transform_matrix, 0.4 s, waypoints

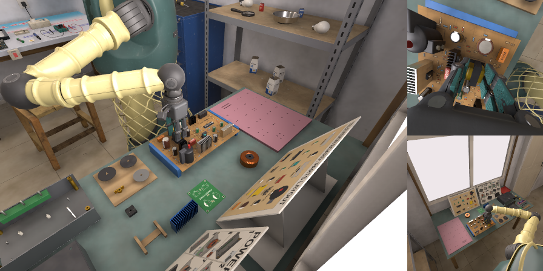R 395 -594 70, 0 -1 -100, -84 54 0, 33. Base. Camera 644 -1177 629, -18 71 -68, 97 24 0
matrix: -0.540 -0.841 -0.002 0.395 -0.841 0.540 -0.010 -0.594 0.010 -0.003 -1.000 0.070; gripper: 0.033
base: 0.000 0.000 0.000

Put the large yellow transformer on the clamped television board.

matrix: -0.544 -0.839 -0.002 0.395 -0.839 0.544 0.005 -0.592 -0.003 0.005 -1.000 0.059; gripper: 0.024
